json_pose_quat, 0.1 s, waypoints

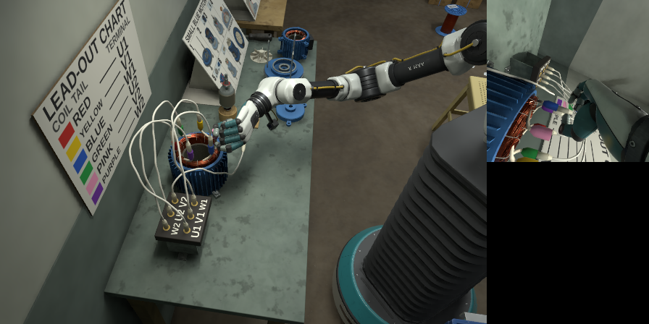R 642 -409 206, 93 -29 -22, 32 94 10, 13, tips 17 27 107, 17 67 108, 7 43 73, -10 41 63, -22 40 57. Base. Camera 888 214 911, -31 -56 -77, -88 48 0
{"arm": {"position": [0.642, -0.409, 0.206], "rotation": [0.623, 0.156, 0.764, -0.064], "gripper": 0.013, "thumb": [0.017, 0.027, 0.107], "index": [0.017, 0.067, 0.108], "middle": [0.007, 0.043, 0.073], "ring": [-0.010, 0.041, 0.063], "little": [-0.022, 0.040, 0.057]}, "base": [0.000, 0.000, 0.000]}

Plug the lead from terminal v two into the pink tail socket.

{"arm": {"position": [0.621, -0.402, 0.227], "rotation": [0.621, 0.153, 0.766, -0.068], "middle": [0.006, 0.044, 0.074], "ring": [-0.010, 0.041, 0.065], "little": [-0.022, 0.040, 0.059]}}
